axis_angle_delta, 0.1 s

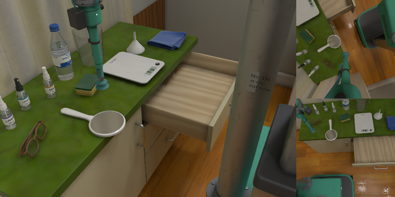R 12 511 357, 0 0 -100, -27 -96 0, 40. Camera -424 122 757, 68 41 -61, 49 -87 -4

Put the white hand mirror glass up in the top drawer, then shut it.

position: 1.0 1.3 -1.9; rotation: -0.01 0.00 -1.00 8.0
